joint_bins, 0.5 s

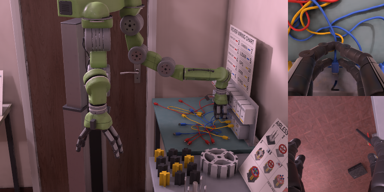R joints 63 5 78 36 106 164 39, 297 -618 265, 0 0 -100, 100 7 0, 126, tips 18 -74 147, 18 74 147, -18 74 147, -18 -74 147. L joints 11 13 43 36 35 -109 -40, 579 293 49, 2 1 -100, -44 90 0, 0, tips 18 3 146, 18 -5 147, -18 -14 146, -18 11 146. Torso joints 815. Base. Camera 847 -1629 918, -33 87 -37, 93 36 1

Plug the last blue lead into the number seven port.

127 128 128 128 128 128 129 255 128 128 128 128 128 128 128 128 128 128 128 128 129 139 119 122 125 133 125 0 128 128 128 128 128 128 128 128 128 128 128 128 128 128 128 128
